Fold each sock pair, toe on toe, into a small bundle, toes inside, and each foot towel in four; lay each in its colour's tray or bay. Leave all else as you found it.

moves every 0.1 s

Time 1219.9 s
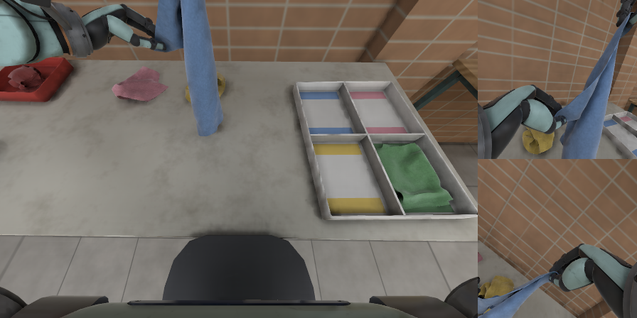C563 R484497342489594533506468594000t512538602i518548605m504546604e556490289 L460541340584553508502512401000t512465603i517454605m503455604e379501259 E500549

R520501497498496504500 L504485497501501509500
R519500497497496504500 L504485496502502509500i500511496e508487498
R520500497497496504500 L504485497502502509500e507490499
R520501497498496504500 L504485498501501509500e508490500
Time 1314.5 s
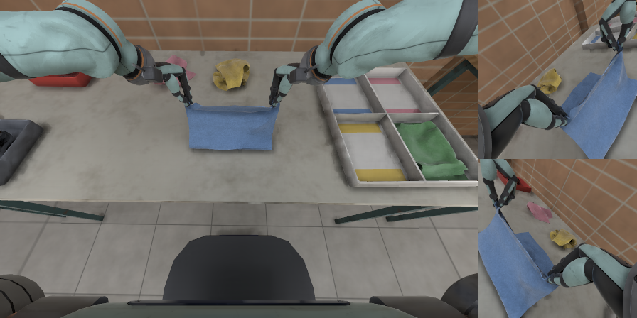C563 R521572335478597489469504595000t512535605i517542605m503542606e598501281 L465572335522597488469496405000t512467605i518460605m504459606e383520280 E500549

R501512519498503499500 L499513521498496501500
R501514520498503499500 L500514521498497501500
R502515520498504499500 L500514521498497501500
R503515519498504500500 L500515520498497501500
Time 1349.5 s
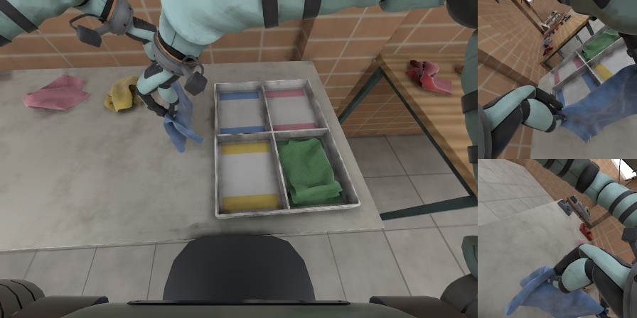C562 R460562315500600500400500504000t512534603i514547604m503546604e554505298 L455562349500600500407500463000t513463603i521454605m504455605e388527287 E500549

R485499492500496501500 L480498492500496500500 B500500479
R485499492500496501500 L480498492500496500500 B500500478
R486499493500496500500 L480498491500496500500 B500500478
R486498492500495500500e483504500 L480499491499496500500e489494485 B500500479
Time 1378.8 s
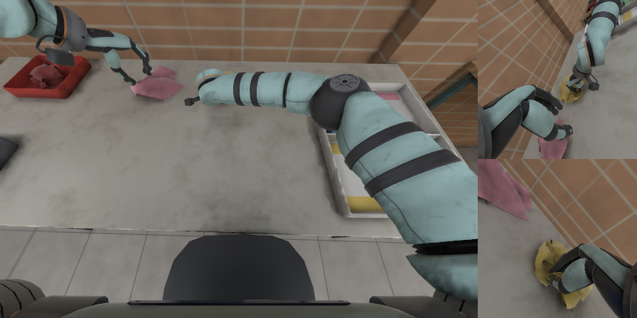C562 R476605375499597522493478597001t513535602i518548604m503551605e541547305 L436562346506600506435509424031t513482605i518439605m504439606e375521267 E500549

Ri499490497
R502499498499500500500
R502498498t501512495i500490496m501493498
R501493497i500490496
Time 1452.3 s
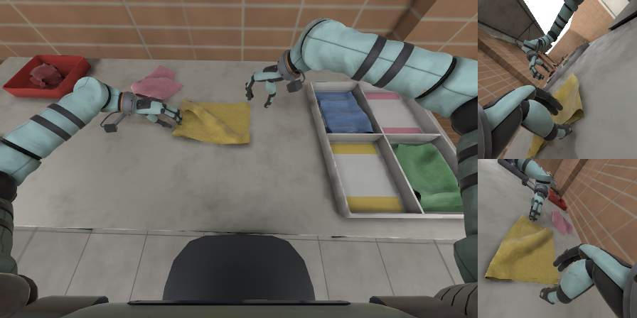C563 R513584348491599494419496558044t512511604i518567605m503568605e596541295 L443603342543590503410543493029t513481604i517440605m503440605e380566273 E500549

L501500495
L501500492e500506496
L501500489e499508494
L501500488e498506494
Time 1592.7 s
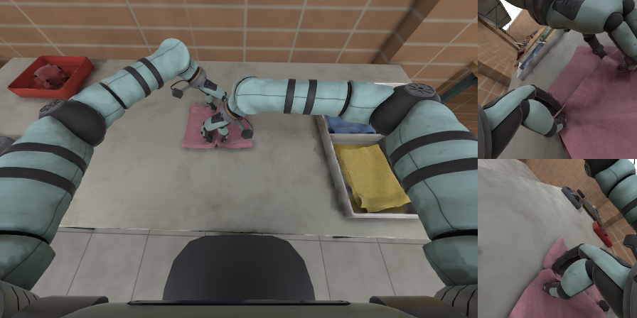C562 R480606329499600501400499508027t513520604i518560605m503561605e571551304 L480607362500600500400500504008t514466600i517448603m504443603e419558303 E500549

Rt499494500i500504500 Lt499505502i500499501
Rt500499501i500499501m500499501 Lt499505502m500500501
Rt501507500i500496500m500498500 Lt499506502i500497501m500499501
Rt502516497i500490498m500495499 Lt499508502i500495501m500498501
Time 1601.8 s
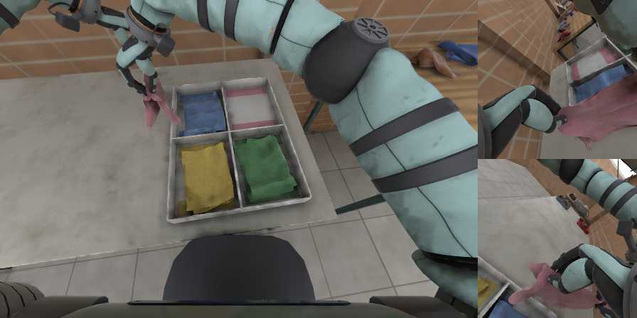C562 R445562334500600500400500494001t514535602i519548604m504550605e528528302 L434562365500600499421500439000t513464603i515451605m504452604e385531283 E500549

B500500439
B500500448
B500500460
B500500476
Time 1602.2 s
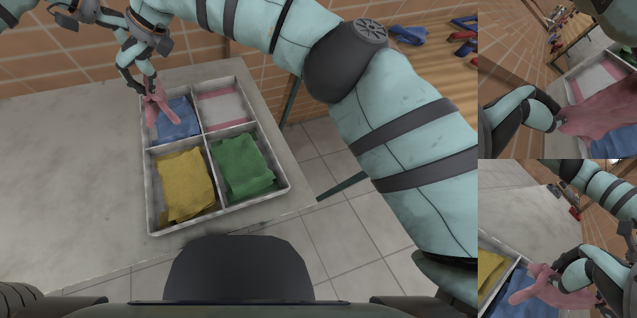C562 R445562334500600500400500494001t513535602i519548604m504550605e530528302 L433562365500600499421500439000t514464603i515451605m504452604e386531285 E500549

hold
hold
hold
hold
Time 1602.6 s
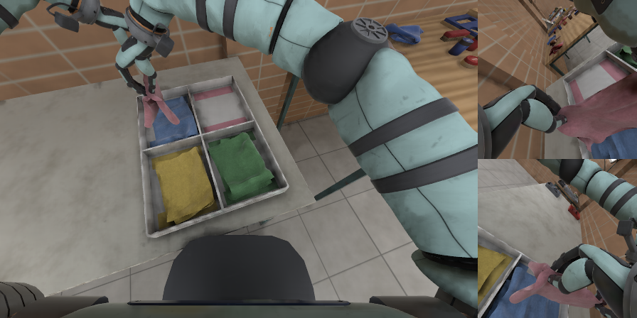C562 R445562334500600500400500494001t513535602i519548604m504550605e531528301 L433562365500600500421500439000t514464603i515451605m504452604e387531286 E500549

hold
L502498499
hold
R501498498
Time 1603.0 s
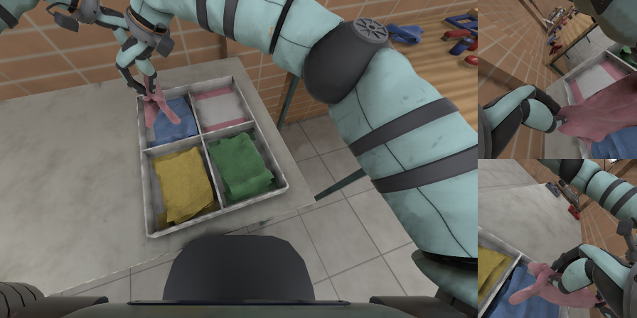C562 R445562334500600500400500494001t513535602i519548604m504550605e531528301 L433562365500600500421500439000t514464603i515451605m504452604e387531286 E500549

hold
hold
hold
hold
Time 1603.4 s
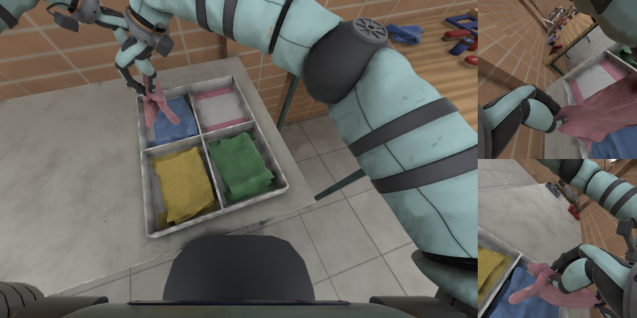C562 R445562334500600500400500494001t513535602i519548604m504550605e531528301 L433562365500600500421500439000t514464603i515451605m504452604e387531286 E500549

hold
hold
hold
hold
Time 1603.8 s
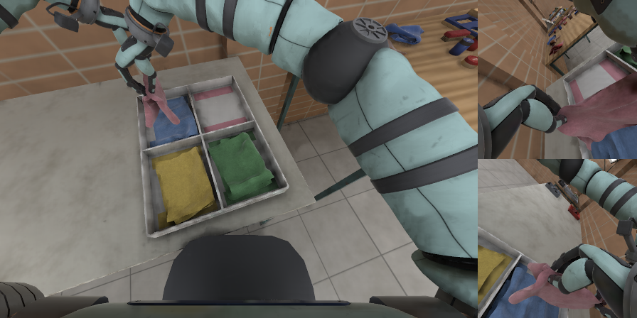C562 R445562334500600500400500494001t513535602i519548604m504550605e531528301 L433562365500600500421500439000t514464603i515451605m504452604e387531286 E500549

hold
hold
R504504498 L504504500
R506510498 L505510500
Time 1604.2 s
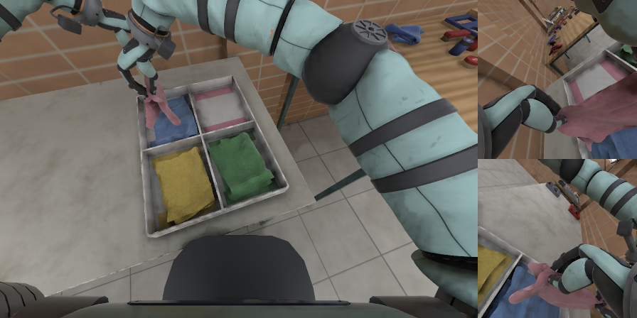C562 R445564334500600500400500494001t513535602i519548604m504550605e531529302 L434564365500600499421500439000t514464603i515451605m504452604e387531286 E500549

R506512499500499500500 L507513501
R505512498 L508513501
R505512497 L506512500500499500500
R506512498 L506512500
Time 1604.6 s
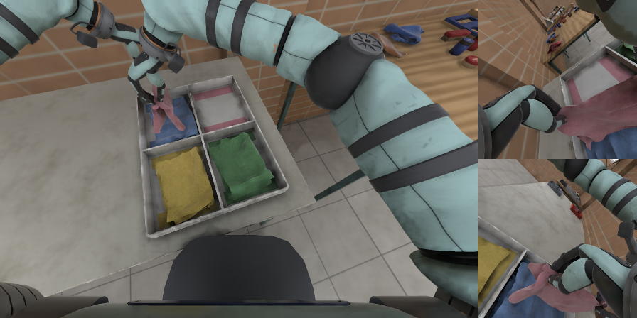C562 R447569334500600500400500493001t513535602i519548604m504550605e534532303 L436569366501600499422500438000t514464603i515451605m504452604e387534287 E500549

R508511499500499500500 L509511501
R510512501 L511511503501499500500
R512512503500499500500 L512511503
R513511503 L512510503500499501500
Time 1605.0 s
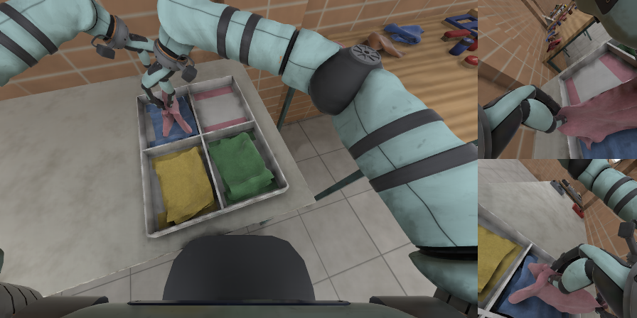C562 R451576336500600500400500492001t513535602i519548604m504550605e537536304 L440576367500600500422500437000t514464603i515451605m504452604e389537288 E500549

R515508502 L514507503
R517505503 L517504504
R518504504 L517503504
R518505504500499500500 L516504504
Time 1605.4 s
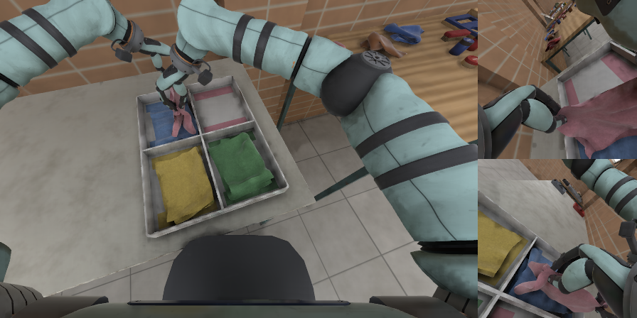C562 R457579338500600500400500492001t513535602i519548604m504550605e543539305 L446579369500600499423499437000t514464603i515451605m504452604e392538292 E500549

R517504503 L516504504
R516503503 L516503504
R516503503e512502501 L516502504
R516502503500500501500 L515502504
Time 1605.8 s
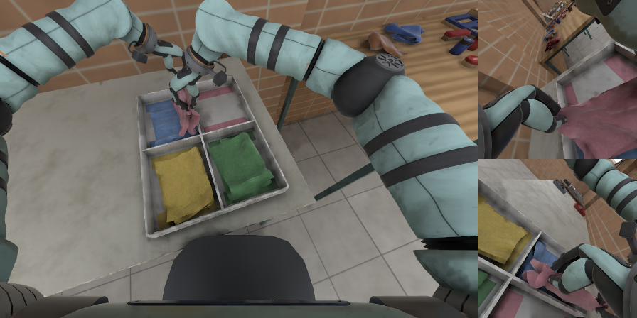C562 R464581340500600500400500491001t513535602i519548604m504550605e549540306 L453581371500600499423499437000t514464603i515451605m504452604e397539295 E500549

R515503503500500503500 L514503504500500501500
R514504502500500504500 L513503504499500502500
R514504502499500505500 L513503504498500502500
R514505502499500506500 L514503504498500503500
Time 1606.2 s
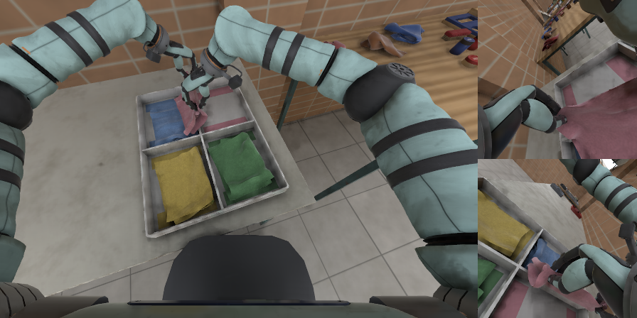C562 R470583342493600500401493491001t513535602i519548604m504550605e556544306 L459583373497600497422496437000t514464603i515451605m504452604e403540298 E500549

R515506503499500505500 L515504504498500503500
R515506503499500504500 L516506505499500502500
R517507503500500504500 L516508505499499502500
R517507503500500504500 L515508504498499503500e523501509
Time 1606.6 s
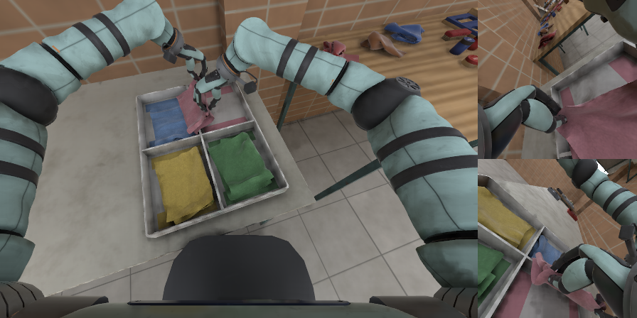C563 R476586344486599499401486491001t513535602i519548604m504550605e563549305 L465587376494600494423491437000t514464603i515451605m504452604e410541302 E500549

R517508504499500504500 L515508504498500503500e524501508
R515508504499500503500 L515508503499500502500
R510505502 L509505501
L503500500500500501500
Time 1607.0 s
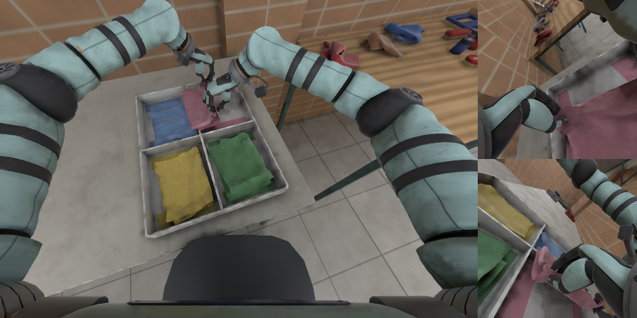C563 R481590346483598498402482492001t513535602i519548604m504550605e567553304 L470590377491599492423488437000t514464603i515451605m504452604e417542304 E500549

hold
hold
R500498499
hold
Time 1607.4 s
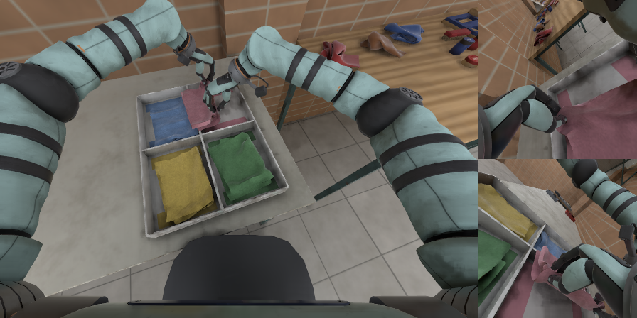C562 R481590346483598498402483492001t513535602i519548604m504550605e567553304 L470590377491599492423487437000t514464603i515451605m504452604e418542305 E500549

hold
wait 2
R507502500 L506502501500500501500
R513506502 L513506504499500501500
R516507504500500501500 L516507505499500502500
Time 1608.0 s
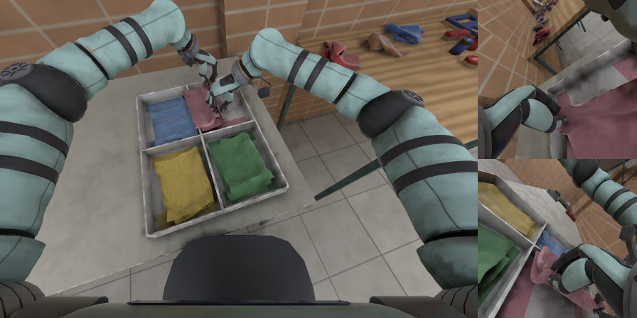C562 R484591347483599498402483491001t513535602i519548604m504550605e569554304 L473592378490599491423486437000t514464603i515451605m504452604e422542306 E500549

R517506505 L515506504499500502500
R516506504 L514506504499500502500
R514506503 L514505504499500502500
R511506502501500497500 L511504502
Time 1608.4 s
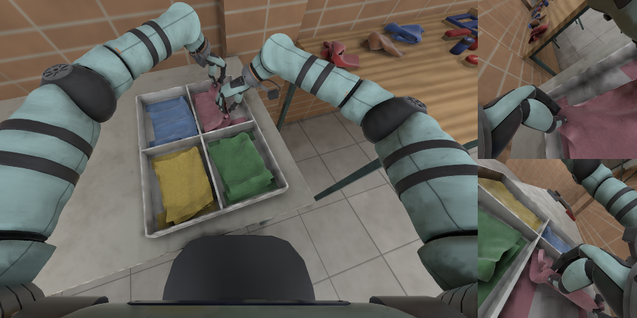C562 R490595349482598498402482491001t513535602i519548604m504550605e572557302 L479595381487598488423482438000t514465603i515451605m504452604e434544307 E500549

R508505502501500494500 L508504500
R506504501500500494500 L505504500
R506504501500500494500 L505503500
R507504501501500494500 L506503501
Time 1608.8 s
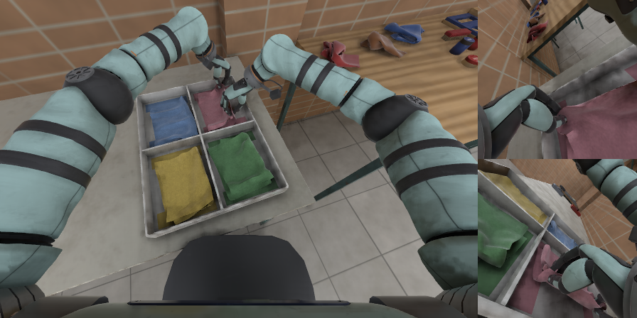C562 R493598350490600499401490491001t513535602i519548604m504550605e571556303 L482598382487598488423482438000t514464603i515451605m504452604e440545307 E500549

R507503501501500494500 L506503501
R504501500
L500499497
hold
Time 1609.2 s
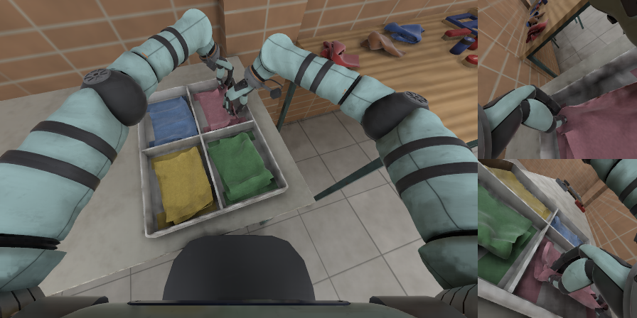C562 R495599351495600499401495491001t513535602i519548604m504550605e570555303 L484599383487598488423482438000t514465603i515451605m504452604e445546307 E500549

hold
R501499498
Rt502515494i498489496m500493497 L500498497t501485493i501512495m500503498
R502498498t501510496i498493497m499495498 Lt500497499i502504499m500499500
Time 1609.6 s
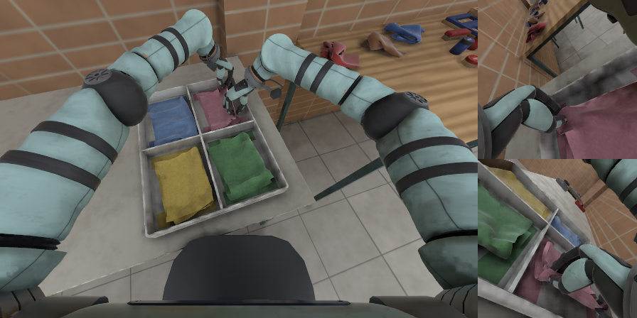C562 R495599351496600499401496491001t513535602i519548604m504550605e570555303 L484599383486598488424482438000t514465603i515451605m504452604e446546307 E500549

Rt501499500i498500499m499500499 L500497496t499506501i502498500m500497501
R501498499t500488502i499508501m500506500 L500497496t499514501i501492500m500492501
R501498499t501487502i500509501m500507500 L500497497t498515501i501490501m500491501
R502493499t500487502i500508501m500507501 L501492497t499510501i500493501m500494501
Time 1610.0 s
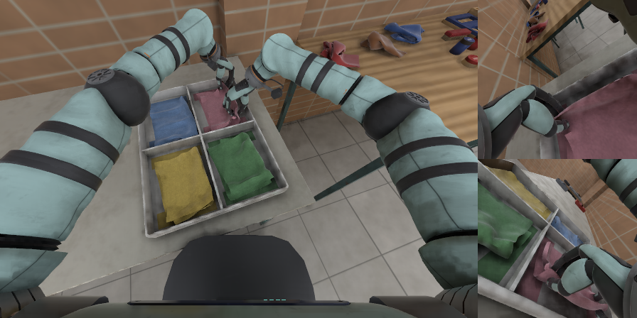C562 R496599351496600499401496491015t513526604i518554605m503554605e571555303 L485599383487598488424482438018t513475604i518445605m504445605e447546307 E500549

R502487498t500495500i500503500m500503500e500491501 L501487496t500503500i500498500m500498500
R500484498t500499500 L500484495
R499484499 L499485495m500501500
R499490499 L498491496
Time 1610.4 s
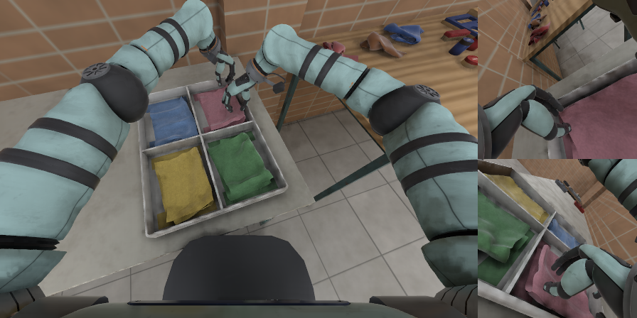C562 R496595351496600499401496491023t513521604i518557605m503557605e571551304 L485594384486598489424482438023t513479604i518443605m504443605e447543307 E500549

L499496496
hold
R500498499
hold
hold
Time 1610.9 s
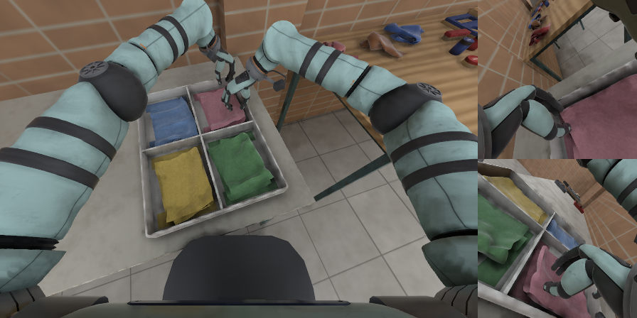C562 R496593351496600499401496491022t513522604i518557605m503557605e571551304 L485593383487598489424482438023t513478604i518443605m504443605e447543307 E500549

hold
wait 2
R499481496501501498500t500497500i500503500m500503500 L494483495502500498500t500503500i500497500m500497499
R499465494 L488467494504500496500m500496499
R499460494500501498500t500494500i500506500m500506500 L486460492504500495500t500506500i500494500m500494500
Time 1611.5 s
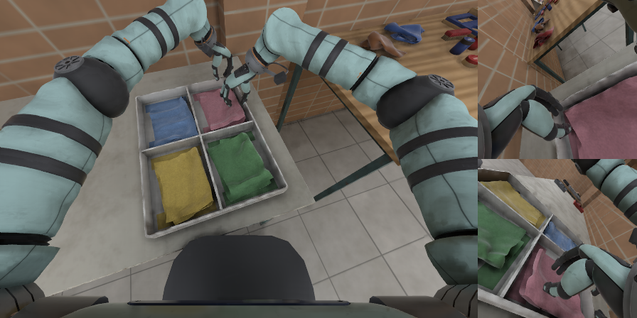C562 R496586350497600500400497492026t513520604i518559605m503559605e572546304 L483587383489599492423486437026t513480604i518441605m504441605e437540307 E500549

R501463496500502497500t500497500i500503500m500502500 L485461491503499495500t500503500i500497500m500497500e471484498
R505470496500504498500t500493500i500507500m500506500 L477468486502498496500t500507500i500493500m500493500e462485494
R507476495500506500500t500498500i500502500m500502500 L468475480502496497500t500503500i500498500m500497500
R508479494500507500500t500493500i500507500m500507500 L465479477502495498500t500507500i500493500m500493500
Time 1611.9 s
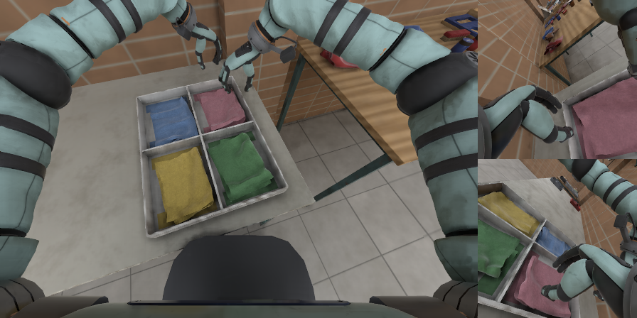C562 R498573349500600501400500498037t513514604i518565605m503564605e575538304 L473573378495600496425494434038t512486604i518435605m504435605e417534304 E500549

R509480494499507500500t500498500i500502500m500502500 L465480476501496498500t500502500i500498500m500498500
R509479494500507500500t500493500i500507500m500507500 L464480475501496498500t500507500i500493500m500493500
R508479494500507500500t500498500i500501500m500502500 L463480475501496498500t500502500i500498500m500498500
R508479493500507500500t500493500i500506500m500507500 L463478476501496498500t500507500i500493500m500493500
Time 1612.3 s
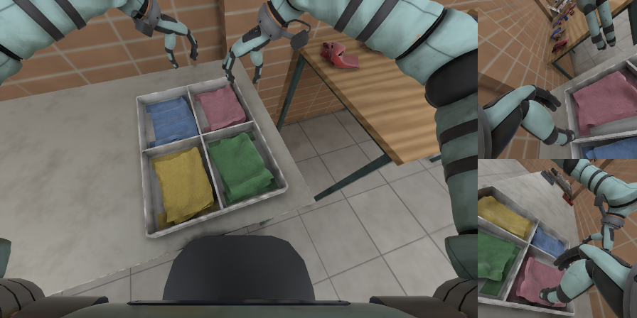C562 R501564347500600500400500509048t512509605i518570605m503570605e581532301 L458565368498600499429498429049t512491604i518430605m503430605e398530295 E500549

R508480493500507500500t500498500i500501500m500501500 L463478477500495498500t500502500i500498500m500499500
R509485494499508500500t500493500i500507500m500506500 L463483476500495498500t500507500i500494500m500494500
R511489495499509501500t500498500i500502500m500502500e511490494 L463490475500495499500t500502500i500499500m500498500
R512491496500510500500t500493500i500507500m500507500 L463494475499495500500t500507500i500493500m500493500
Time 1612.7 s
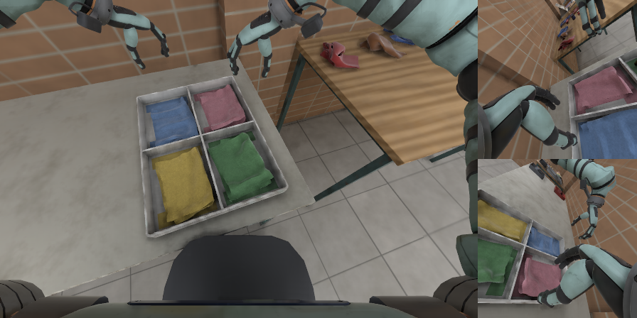C562 R505558345500600500402500520056t512505605i518574605m503574605e586527299 L443559360500600501434501425058t512496604i518426605m503426605e383526282 E500549

R513492497500510500500t500497500i500502500m500502500 L463494475499495500500t500502500i500498500m500498500
R512492497500510500500t500492500i500507500m500507500 L463493473499494500500t500507500i500493500m500493500
R512492496500510500500t500497500i500503500m500503500 L463491472499494500500t500502500i500498500m500498500
R512492495500510500500t500493500i500507500m500508500 L464492471499495500500t501507500i500493500m500493500
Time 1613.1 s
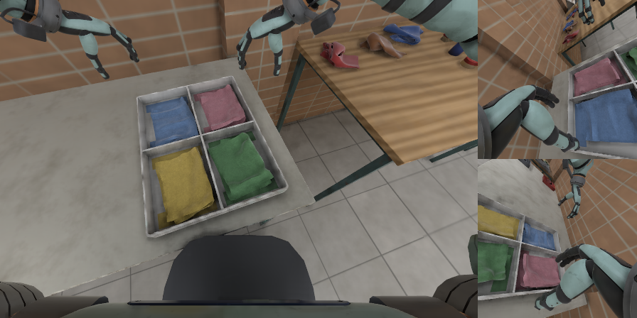C562 R511555344499600500407499537070t512498605i518581605m503580605e592523295 L424556347501600501442501419070t512502605i518419605m503419605e373523266 E500549

R512492496500509500500t500497500i500503500m500503500 L466494472499495501500t501503500i500498500m500498500
R512491497500509500500t500493499i500507499m500508500 L465494474499494501500t500507499i500494499m500493500
R511492497500509500500t501495499 L466495477499495500500t500505499i500495499m500494500
R508495497500506500500 L479496485499497500500
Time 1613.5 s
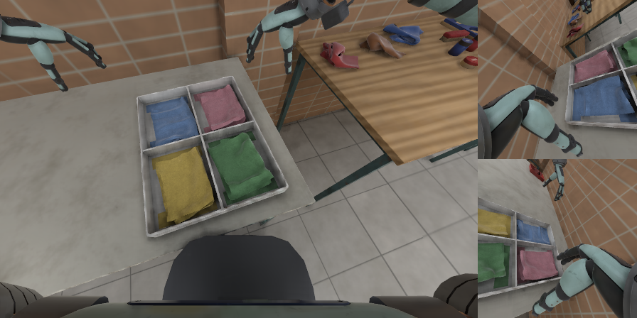C562 R515552343500600501413499550080t512491604i518588605m503588605e597520291 L409554336500600501448501414081t513508604i518413605m503413605e368519250 E500549

L493497495
R501499500t500499500
L501499500t500501500
hold
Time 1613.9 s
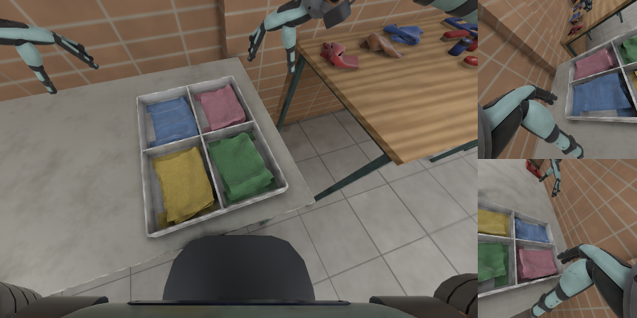C562 R516551343500600500414500552080t513489603i518589604m503589605e597519291 L407554335500600500449500414081t513510603i518411604m503411605e368519248 E500549

hold
hold
R502498498
hold
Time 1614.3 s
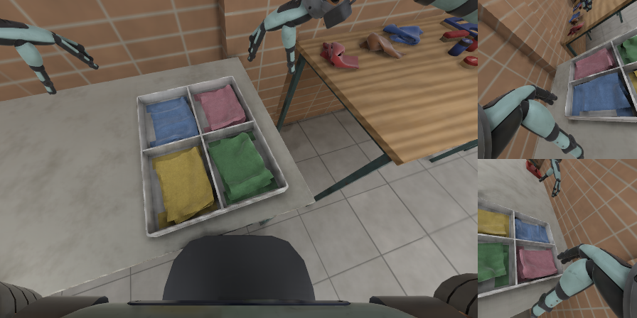C562 R516551343500600500414499552080t513489603i518589604m503589605e597519291 L407554335500600500449500414081t513511603i518411604m503411605e368519248 E500549

hold
hold
hold
hold
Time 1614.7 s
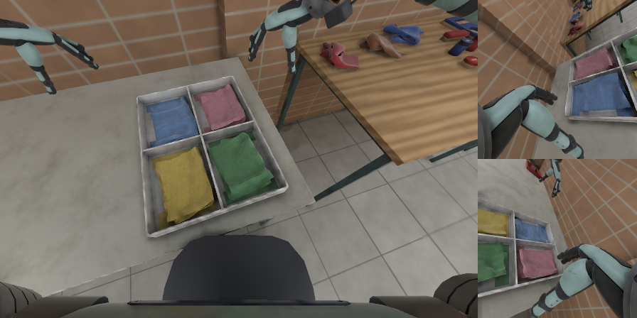C562 R516551342500600500414499552080t513489603i518589604m503589605e597519291 L407554335500600500449500414081t513511603i518411604m503411605e368519248 E500549

hold
hold
hold
hold
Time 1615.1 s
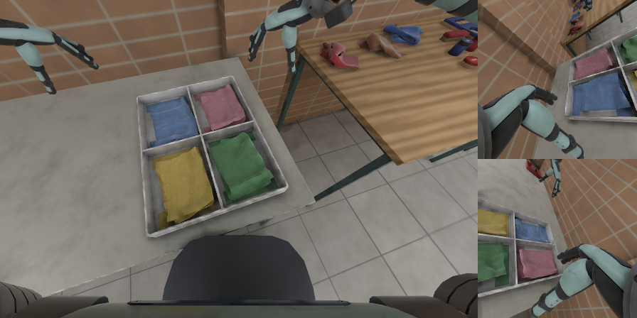C562 R516551342500600500414499552080t513489603i518589604m503589605e597519291 L407554335500600500449500414081t513511603i518411604m503411605e368519248 E500549

done
